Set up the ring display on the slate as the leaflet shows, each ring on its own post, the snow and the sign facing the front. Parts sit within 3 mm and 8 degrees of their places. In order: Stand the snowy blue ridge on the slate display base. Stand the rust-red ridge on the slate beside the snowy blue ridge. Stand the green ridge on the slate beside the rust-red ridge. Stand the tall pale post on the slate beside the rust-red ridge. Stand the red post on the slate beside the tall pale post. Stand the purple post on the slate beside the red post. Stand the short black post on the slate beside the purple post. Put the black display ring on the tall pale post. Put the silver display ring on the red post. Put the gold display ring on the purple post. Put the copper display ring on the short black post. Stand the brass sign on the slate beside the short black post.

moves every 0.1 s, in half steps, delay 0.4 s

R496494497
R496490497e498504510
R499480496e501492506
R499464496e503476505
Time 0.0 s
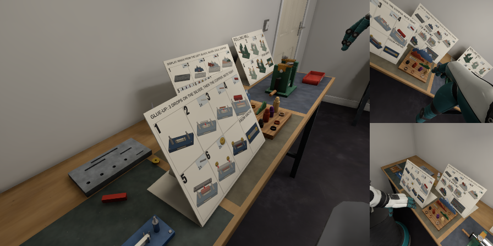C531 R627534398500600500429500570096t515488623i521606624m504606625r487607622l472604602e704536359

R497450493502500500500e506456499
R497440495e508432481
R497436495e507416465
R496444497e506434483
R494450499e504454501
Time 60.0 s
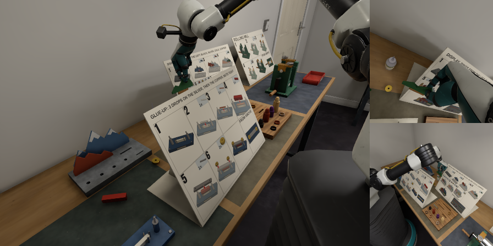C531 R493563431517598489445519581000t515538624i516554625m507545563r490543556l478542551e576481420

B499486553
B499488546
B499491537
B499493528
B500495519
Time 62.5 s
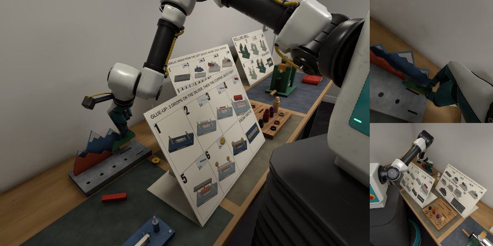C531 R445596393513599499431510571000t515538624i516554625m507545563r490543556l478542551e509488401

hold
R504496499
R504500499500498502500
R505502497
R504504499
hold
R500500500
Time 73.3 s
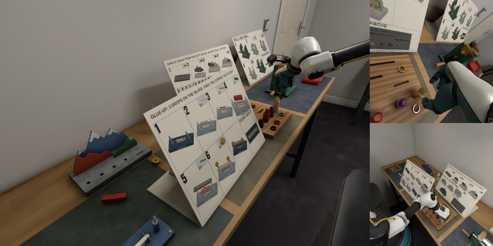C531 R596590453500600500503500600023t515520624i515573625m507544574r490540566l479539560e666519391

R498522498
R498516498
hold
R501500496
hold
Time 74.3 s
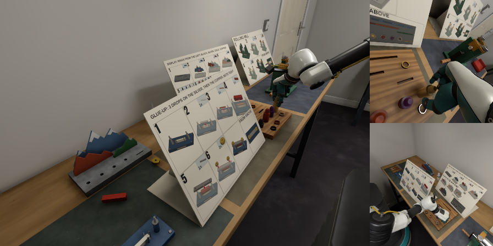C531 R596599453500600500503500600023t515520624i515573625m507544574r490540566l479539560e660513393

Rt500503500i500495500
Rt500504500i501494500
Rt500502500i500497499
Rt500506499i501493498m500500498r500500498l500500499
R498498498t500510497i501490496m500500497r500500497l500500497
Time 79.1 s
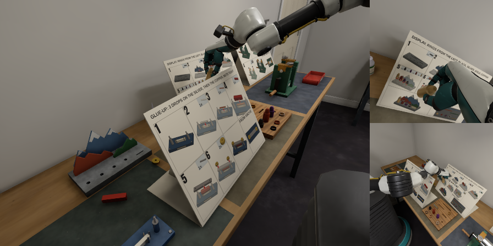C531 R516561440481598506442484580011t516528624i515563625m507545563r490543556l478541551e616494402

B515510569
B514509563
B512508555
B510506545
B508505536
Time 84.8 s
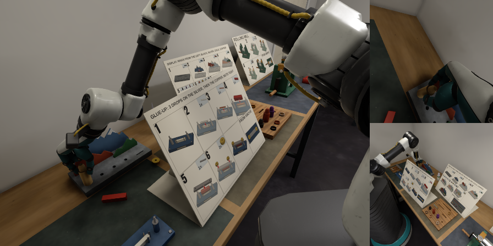C531 R426599353501600501401501510014t515526624i515566626m507545563r490543556l478541551e502492369

R502488498l501500502
R502480498
R503468496m500500502r500500502
R503460496l500500502
R502456498r500499501
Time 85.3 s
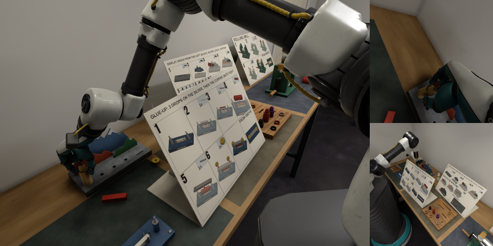C531 R426599353501600501401501510018t515523624i515570625m506543572r490541563l478539556e503492370

R502466498r500499501
R502482498m500501500l500500501
hold
hold
R499472504499504504500
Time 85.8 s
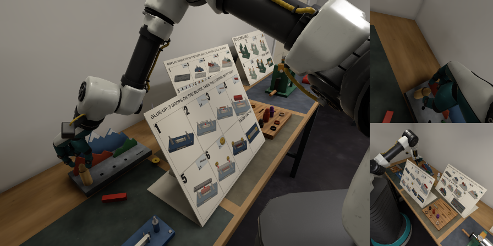C531 R426591353501600501401501510018t515524624i515570625m506543574r490541566l479539559e506487370

R500448510496508507500t500497500i500503500
R500424522491514514500
R500414529488520520500
R501410537487524522500
R503416537485524522500
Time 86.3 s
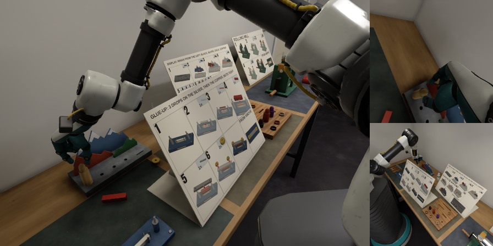C531 R425589354500600500401500511018t515524624i515570625m506544574r490540566l478539559e507486371

R507428538484524519500
R509438536484526517500
R509450535485524513500
R510462531487522512500
R509476524491516506500
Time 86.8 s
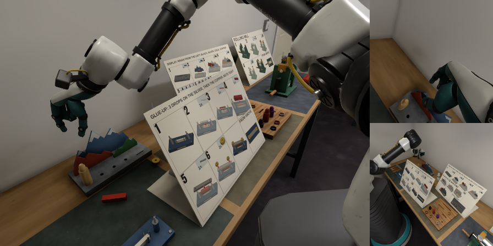C531 R425568362483598491405486529023t515521624i515573625m506544574r490540566l478539559e523484383

R509484516493512503500
R505492507498506502500
R502496500
hold
hold
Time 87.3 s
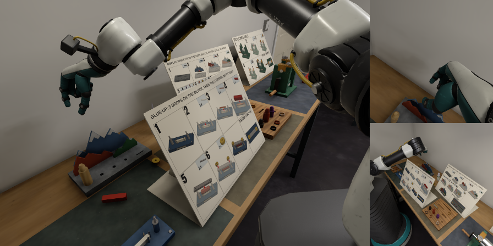C531 R426557370469594484415480549023t515521624i515573625m506544574r490540566l478539559e535490392

hold
B500500495
B500500485
B500499474
B499499463
B499499454
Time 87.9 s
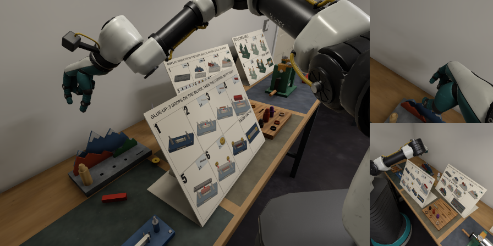C531 R426556372468593484416480551023t515521624i515573625m506544574r490540566l478539559e536491393

B499499446
B499498438
B499498431
B498498426
B498498424
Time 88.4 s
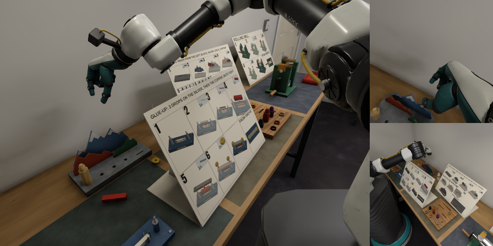C531 R438556388467594488423480560023t515521624i515573625m506544574r490540566l478539559e550491396

B499498422
B499499421
B498499424
B498498427
B499498430
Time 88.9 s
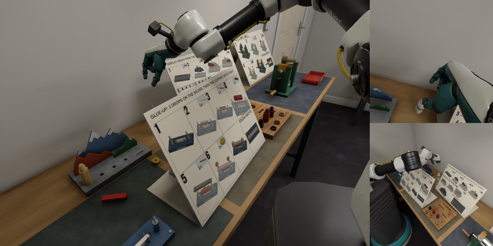C531 R477556422464593498443480580023t515521624i515573625m506544574r490540566l478539559e590491398

B499499437
B499499444
B499499452
B500499461
B500499471
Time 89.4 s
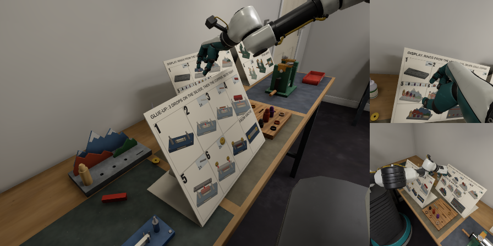C531 R523556443465593508468480593023t515521624i515573625m506544574r490540566l478539559e623491388

B500499483
B500500493
hold
hold
hold
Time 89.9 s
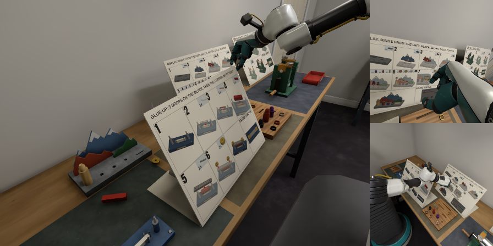C531 R549556449467593513482480596023t515521624i515573625m506544574r490540566l478539559e638491381

hold
hold
R513514495499504496500
R528534491497508493500
R546556487494512489500
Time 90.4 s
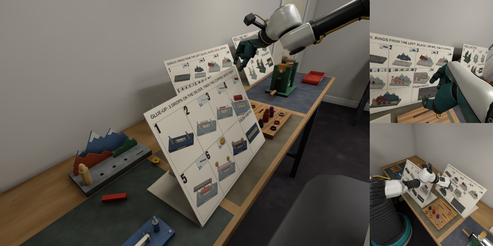C531 R549556449467593513483480597023t515521624i515573625m506544574r490540566l478539559e638491381

R557568483493514484500
R562576476492516480500
R561576470490516480500
R563574462488514479500
R560570457488512479500
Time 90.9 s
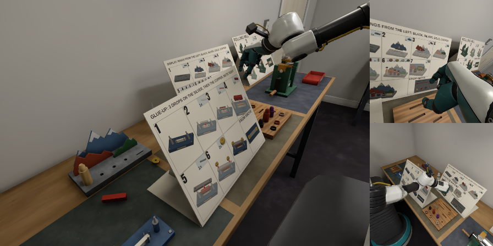C531 R557565447473596512488484598023t515521624i515573625m506544574r490540566l478539559e641497381

R551560457488510479500
R545550460489510482500
R531538469493508486500
R516526481495504493500
R506514491
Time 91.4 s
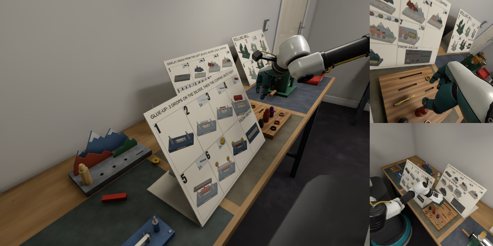C531 R573585439491599505499495600023t515521624i515573625m506544574r490540566l478539559e650516380

R501504496498500498500
hold
hold
hold
hold
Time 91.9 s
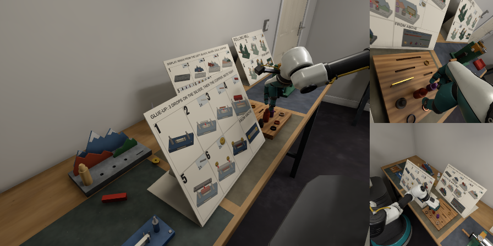C531 R580593433499600500503500600023t515521624i515573625m506544574r490540566l478539559e653523379

hold
hold
R498498500
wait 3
R496512499
R496528501
R496534499
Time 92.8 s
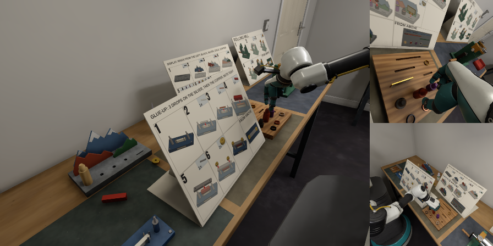C531 R580593433500600500503500600023t515521624i515573625m506544574r490540566l478539559e652522379

R496530499
R498524498
R498516498
R498508498
hold
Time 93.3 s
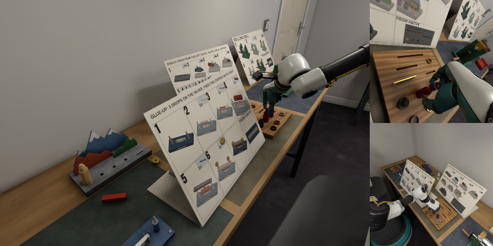C531 R579600433500600500503500600023t515521624i515573625m506544574r490540566l478539559e647515382

hold
Rt501506500i500495500
hold
Rt500506500
Rt500505500i500495500
Rt500504500i500495500
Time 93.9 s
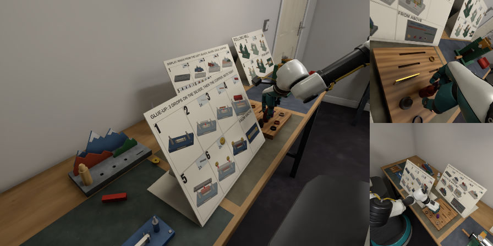C531 R579602433500600500503500600023t515521624i515573625m506544574r490540566l478539559e645514383

Rt500504500i500495500
Rt500501500i500499500
Rt500505499i500495499m500500499r500500499
Rt501509497i501491497m500500497r500500497l501500498
Rt500510497i501490497
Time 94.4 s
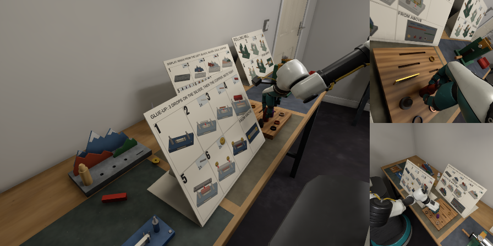C531 R579602433500600500503500600011t515528625i515566626m506544574r490540566l478539559e645514383

R500496498t500511497i501489497m500500497r500500497l501501497
R500492498m500500497r500500497
R498488498m500500497r500500497l501500497
R498484498t501511497m500500497r500500497l500500498
R498480500
R498480498m500500497r500501497l500500498
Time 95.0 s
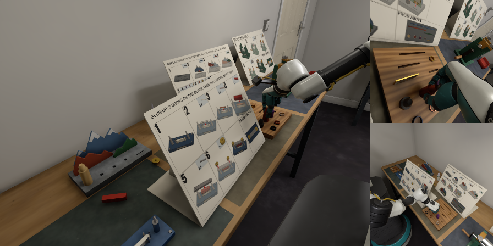C531 R579602433500600500503500600010t515529624i515564625m506544570r490540562l479540556e646514383

R498482498
R498484498m500500497l500501498
R498488500m500500497r499501498
R498492498
hold
